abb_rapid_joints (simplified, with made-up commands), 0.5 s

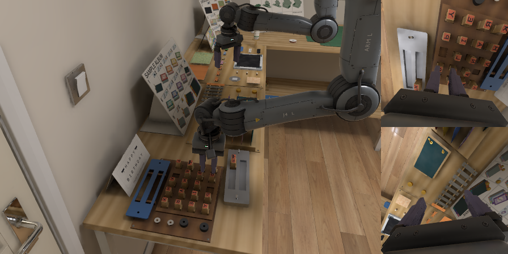R joints -15 4 -1 117 15 -102 32, 340 -272 210, 0 0 -100, 71 71 0, 94. L joints -13 4 5 94 -30 -80 -63, 336 265 78, 0 0 -100, 100 2 0, 24. Torso joints 771. Base. Camera 238 953 735, 18 -79 -58, -98 -20 -2
T_ROB_R: MoveAbsJ [-15.1,3.8,-1.5,116.6,15.3,-101.8,32.2], v10, fine, tool0;
T_ROB_R: g_MoveTo 94.0;
T_ROB_L: MoveAbsJ [-13.2,3.9,5.4,93.8,-30.3,-79.6,-63.4], v10, fine, tool0;
T_ROB_L: g_MoveTo 23.9;
Set_torso [770.9];
Set_base [0.0,0.0,0.0];

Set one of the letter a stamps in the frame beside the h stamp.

T_ROB_L: MoveAbsJ [-1.6,5.9,14.1,81.1,-35.2,-79.2,-69.5], v200, fine, tool0;
Set_base [-0.1,0.0,0.0];
